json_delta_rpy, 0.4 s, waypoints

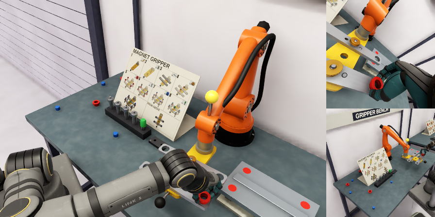R 446 -296 172, 0 0 -100, 100 0 0, 29, tips 13 16 104, 18 57 105, 4 57 105. Base. Camera 123 -597 782, 42 68 -60, 86 -52 1

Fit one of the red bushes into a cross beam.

{"arm": {"position": {"x": 0.1, "y": 0.2, "z": -2.3}, "grip": 0.18, "thumb": {"thumb_x": 0.2, "thumb_y": 11.7, "thumb_z": -2.0}, "index": {"index_x": -0.5, "index_y": -6.6, "index_z": -1.7}, "middle": {"middle_x": 0.2, "middle_y": -4.8, "middle_z": -1.6}}, "base": {"forward": 0.1, "left": 0.0, "turn_left": 0.0}}
